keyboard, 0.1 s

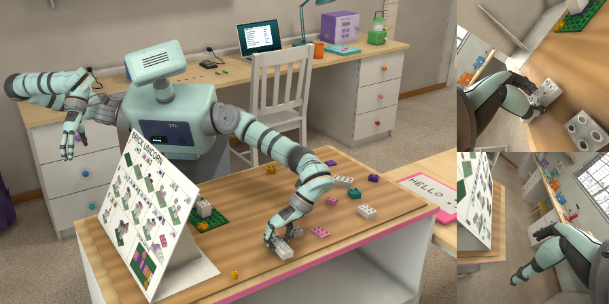R -467 576 1198, -1 100 -3, -20 -3 -98, 81, tips 13 -10 103, 18 89 104, 3 89 105. L 106 767 978, -3 100 -1, 91 3 41, 28, tips 13 -19 104, 20 -60 105, 6 -60 105. Base. Camera 797, -2 45 89, 100 4 0

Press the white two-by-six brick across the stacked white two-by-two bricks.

L> a1 r7 w1 x15
